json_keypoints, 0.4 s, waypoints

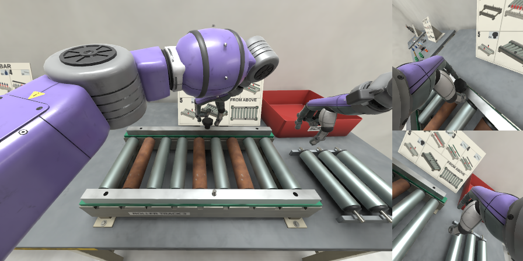R 500 -325 959, 0 0 -100, 100 1 0, 35, tips 15 12 124, 14 81 125, 6 44 74, -10 40 66. L 573 -40 952, 0 0 -100, -40 -92 0, 29, tips 15 -16 124, 15 -78 126, 7 -44 74, -10 -40 66. Base. Head 0 39. Camera 202 0 1207, 78 0 -63, 0 -100 0
{"right": {"points": [500.1, -324.4, 1079.3, 472.0, -324.8, 959.4, 527.4, -324.3, 959.2], "thumb": [14.8, 12.0, 124.2], "index": [14.4, 81.1, 125.4], "middle": [6.4, 43.6, 74.5], "ring": [-9.8, 40.1, 66.1]}, "left": {"points": [573.7, -39.8, 1072.3, 563.5, -62.8, 952.4, 583.1, -17.5, 952.2], "thumb": [14.8, -16.3, 124.4], "index": [14.7, -77.9, 125.8], "middle": [6.5, -43.6, 74.2], "ring": [-10.2, -40.1, 65.6]}, "base": [0.0, 0.0, 0.000], "head": [0.001, 0.678]}

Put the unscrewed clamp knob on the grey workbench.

{"right": {"points": [499.9, -324.4, 1079.3, 472.1, -324.8, 959.3, 527.3, -324.3, 959.2], "thumb": [14.8, 12.0, 124.3], "index": [14.4, 82.0, 125.4], "middle": [6.4, 43.4, 74.0], "ring": [-9.9, 40.7, 65.8]}, "left": {"points": [574.7, -39.4, 1072.1, 556.9, -57.1, 952.1, 591.6, -21.8, 952.0], "thumb": [14.9, -16.0, 124.4], "index": [14.8, -78.1, 125.8], "middle": [6.5, -43.6, 73.7], "ring": [-10.2, -40.8, 65.1]}}
